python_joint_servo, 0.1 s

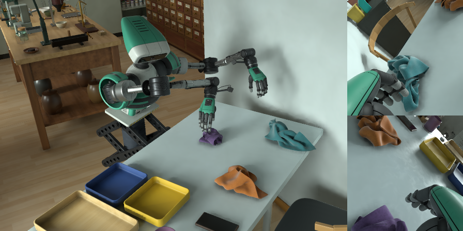R joints 123 -1 -108 82 -89 107 -32, 510 27 100, 0 0 -100, 33 -94 0, 96, tips 16 -12 123, 21 106 124, 4 106 125, -12 107 122, -27 101 104. L joints 77 59 -35 89 80 -82 -10, 612 327 184, 1 0 -100, -86 51 -1, 60, tips 15 -9 124, 21 -84 125, 4 -84 125, -13 -84 122, -27 -87 110. Torso joints 141. Base. Camera 1414 -1424 1075, -55 69 -47, 80 59 -6
right.servo_j([2.147, -0.022, -1.882, 1.428, -1.546, 1.870, -0.563])
right.gripper.move(0.096)
right.move_thumb(0.016, -0.012, 0.123)
right.move_index(0.021, 0.106, 0.124)
right.move_middle(0.004, 0.106, 0.125)
right.move_ring(-0.012, 0.107, 0.122)
right.move_little(-0.027, 0.101, 0.104)
left.servo_j([1.340, 1.022, -0.612, 1.554, 1.391, -1.429, -0.177])
left.gripper.move(0.060)
left.move_thumb(0.015, -0.009, 0.124)
left.move_index(0.021, -0.084, 0.125)
left.move_middle(0.004, -0.084, 0.125)
left.move_ring(-0.013, -0.084, 0.122)
left.move_little(-0.027, -0.087, 0.110)
torso.move(0.141)
base.move(0.000, 0.000, 0.000)

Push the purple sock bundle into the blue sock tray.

right.servo_j([2.055, -0.048, -1.828, 1.336, -1.571, 1.954, -0.470])
right.move_thumb(0.015, -0.013, 0.124)
right.move_middle(0.004, 0.105, 0.125)
right.move_little(-0.028, 0.104, 0.102)
left.servo_j([1.333, 1.023, -0.612, 1.555, 1.391, -1.423, -0.178])
left.gripper.move(0.059)
left.move_thumb(0.015, -0.010, 0.124)
left.move_middle(0.004, -0.083, 0.125)
left.move_ring(-0.013, -0.085, 0.122)
left.move_little(-0.028, -0.086, 0.110)
torso.move(0.143)
